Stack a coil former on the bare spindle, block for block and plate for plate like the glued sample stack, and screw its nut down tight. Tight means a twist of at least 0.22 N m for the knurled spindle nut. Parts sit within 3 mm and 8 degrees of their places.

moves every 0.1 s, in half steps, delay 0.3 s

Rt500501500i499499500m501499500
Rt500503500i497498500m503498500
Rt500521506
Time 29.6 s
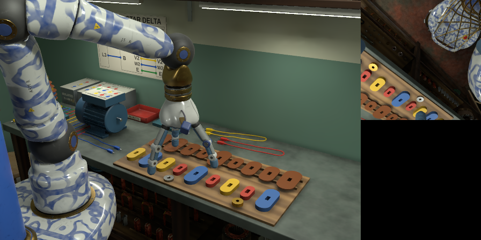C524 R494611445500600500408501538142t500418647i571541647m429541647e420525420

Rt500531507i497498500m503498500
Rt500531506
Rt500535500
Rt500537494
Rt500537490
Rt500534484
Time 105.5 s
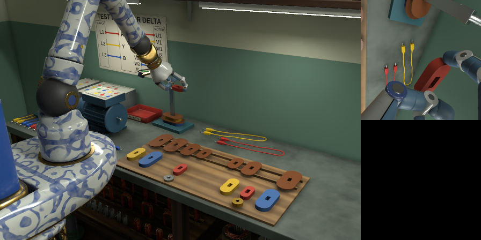C524 R490624613544581539560441555058t500528602i538517648m463518648e437519534

R485488556502494500500
R491492537
R495494525
R497496510
hold
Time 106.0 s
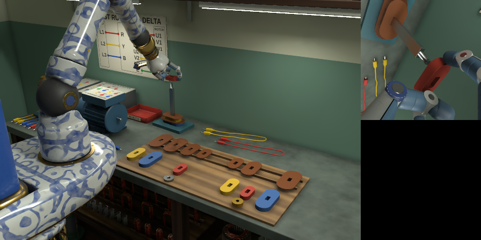C524 R486620631540581544553441560058t500528602i538517648m463518648e442524539

R500500500
hold
hold
R500502498500506502500
R498506496500510502500
R498514498498508502500e488504514
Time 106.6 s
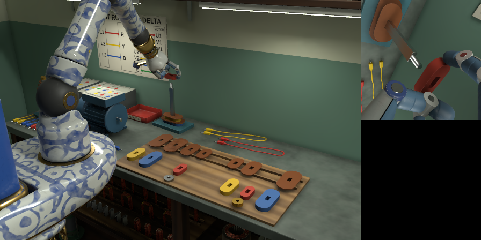C524 R485620632540580544553440560058t500528602i538517648m463518648e442524539

R498522498e490508515
R500520500e496508513
R502514500e499506508
R500508500e499502504
Re500500502
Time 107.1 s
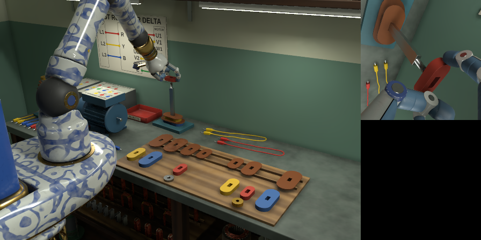C524 R485624632541581541557442558058t500528602i538517648m463518648e440526542

hold
hold
R500508500
R500518500
R500526500
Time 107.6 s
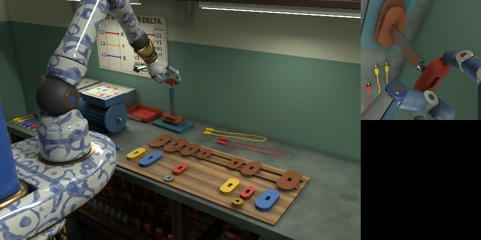C524 R485625632541581541557442558058t500528602i538517648m463518648e440526543

R500530500
R500540498
R500550498
R500560500
R500568500
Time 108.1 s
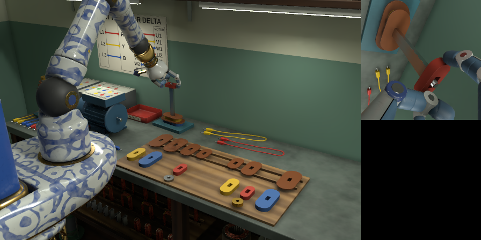C524 R485630632541581541557442558058t500528602i538517648m463518648e440528546

R500570498
R500572498502502498500
R500570498500502500500e400564571
R500558498e390572568
R502538500500500498500e417560547
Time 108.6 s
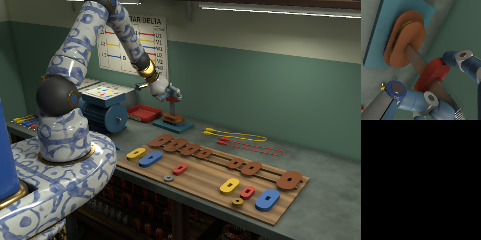C524 R485647632541581541557442558058t500528602i538517647m463518648e436536556

R502522504e449544529
R502516502e474528515
R502512502
hold
R500502500
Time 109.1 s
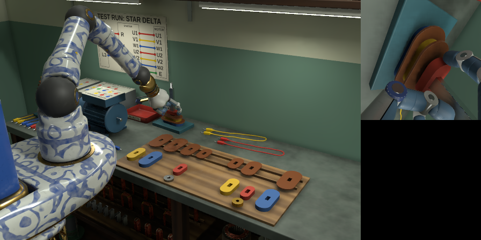C524 R485660632541581541557442558057t500528602i538517648m464517648e415551570

hold
hold
Ri510506500m490506500
Ri516510500m483510500
Ri517510500
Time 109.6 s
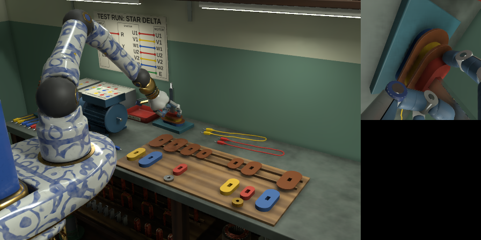C524 R485662632542581541557441558057t500528602i538517647m464516648e413553571

Ri516511498m484511499
Ri505506499m492507499
Ri499503499m498504499
hold
Ri497500500m502500499
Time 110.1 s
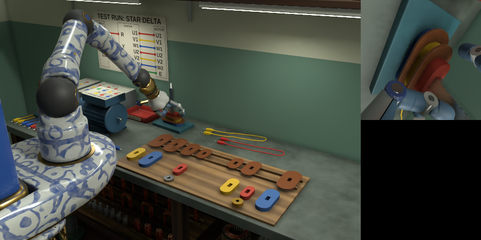C524 R485662632542581541557441558088t500528602i557530647m445529648e414553571

Rt500499496
Rt500499497
Rt500499497m500501500
Rt500500498
R500498500
R500490500
R499480496t500500501
R495474478500502500500
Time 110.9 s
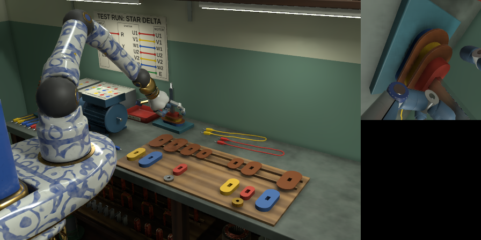C524 R485662632542581541557441558085t500527598i554530647m446531646e414553571

R489474459500506500500
R480486434500514502500t500500501
R473500415498524502500t500501502
R474510408498532500500
R477514410498536500500t500501502
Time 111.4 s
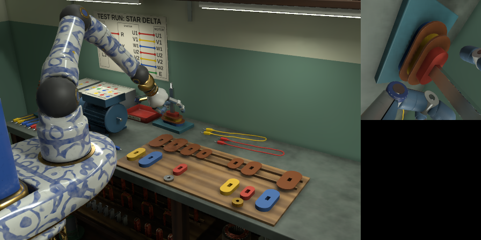C524 R483657626543581540559441556085t500527599i554530647m446531647e407548568

R487516409498538502500t500500501
R501514409496538502500t500499498
R517510411496538502500
R530506416498540502500
R543504422499540504500
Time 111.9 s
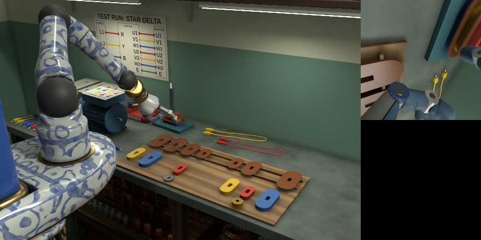C524 R479659602551582526574443536086t500528601i554530647m446531647e395547566

R553502427499538504500
R562500430498538502500t500500501
R564498435498538502500
R567496441498538502500t500501502e602474477
R572494445501536504500e599480473
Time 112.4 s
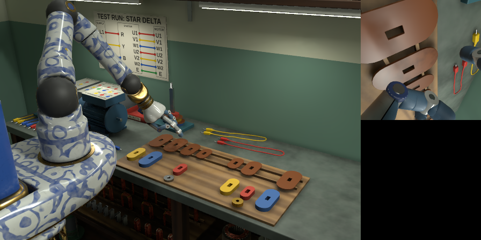C524 R489661580554584507583445509085t500527599i554530647m446531647e409543565

R574494446501538504500t500501502e601486467
R576494448501538504500
R574494448500536502500t500499498
R574494448500536502500t500499497
R576496450500536502500
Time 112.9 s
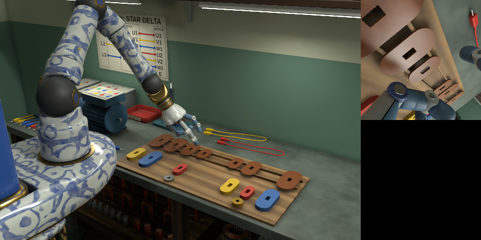C524 R508660564551585487582447479086t500528602i554530647m446531647e436538557

R578500450502534502500
R572504451502528502500
R565512456502520502500e566520463
R546522468500510500500e553524471
R529530478500504500500t500500501
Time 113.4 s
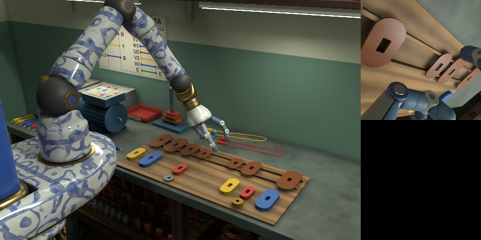C524 R529659550543586472572449453085t500528599i554530647m446531647e457541547

R513528490t500500502
R504520498
R500510500t500501502
hold
R500500500t500500498
